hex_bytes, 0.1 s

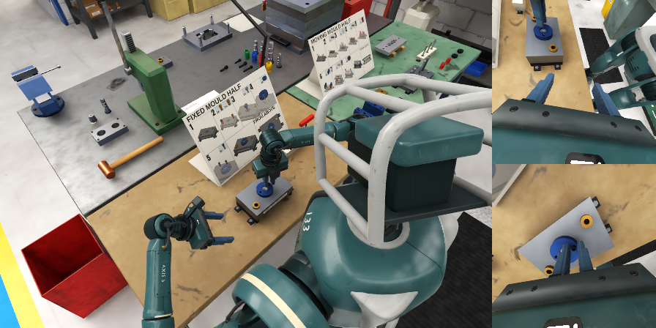R 56 862 621, 0 100 1, 93 0 37, 15. L -90 808 417, 71 64 31, 40 0 -92, 73. Base. Camera 948, -2 77 63, 100 3 0

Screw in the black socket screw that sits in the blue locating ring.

80B7FF7FA7EB7F856DDCD800800800800800800552800800800
